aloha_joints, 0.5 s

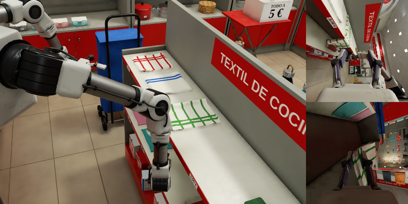R joints 58 32 71 130 -95 -162, 469 -437 774, 91 36 -22, -30 92 24, 22. L joints 93 -12 75 106 -83 99, 584 -74 1010, 9 -99 -5, -13 -6 99, 60. Torso joints 811. Camera -372 -755 1686, 74 33 -59, 43 -90 3
[1.624, -0.217, 1.311, 1.849, -1.441, 1.734, 0.62, 1.008, 0.550, 1.234, 2.263, -1.664, -2.831, 0.23, 0.811]

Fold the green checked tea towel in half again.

[1.624, -0.217, 1.310, 1.849, -1.441, 1.734, 0.63, 1.013, 0.547, 1.235, 2.266, -1.658, -2.828, 0.00, 0.811]
